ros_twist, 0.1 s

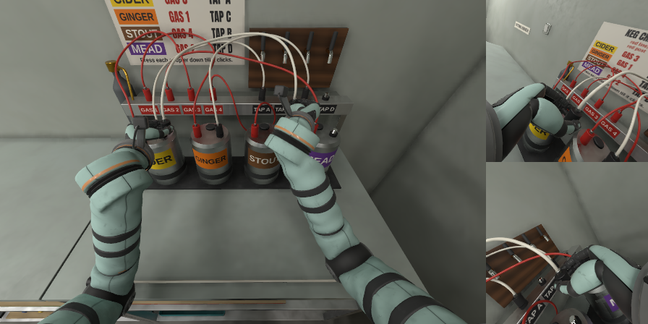R 638 -136 315, 94 25 -22, 26 -97 0, 17, tips 13 24 105, 18 53 105, 4 55 105. L 563 186 298, 85 -45 -28, -46 -89 0, 18, tips 13 -22 104, 18 -52 106, 4 -53 105. Base. Head 0 32. Camera 197 -4 536, 71 0 -70, 0 -100 0

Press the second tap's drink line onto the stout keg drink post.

right_twist: {linear: {x: 0.108, y: 0.041, z: -0.006}, angular: {x: 0.00, y: 0.00, z: 0.00}}
right_gripper: {position: 0.002}
right_thumb: {thumb_x: 0.000, thumb_y: 0.000, thumb_z: 0.000}
right_index: {index_x: 0.000, index_y: 0.000, index_z: 0.000}
right_middle: {middle_x: 0.000, middle_y: 0.000, middle_z: 0.000}
left_twist: {linear: {x: 0.007, y: -0.036, z: -0.002}, angular: {x: 0.00, y: 0.00, z: 0.00}}
left_gripper: {position: 0.002}
left_thumb: {thumb_x: 0.000, thumb_y: 0.000, thumb_z: 0.000}
left_index: {index_x: 0.000, index_y: 0.000, index_z: 0.000}
left_middle: {middle_x: 0.000, middle_y: 0.000, middle_z: 0.000}
cmd_vel: {linear: {x: 0.000, y: 0.000}, angular: {z: 0.00}}
head: {pan: 0.00, tilt: 0.00}
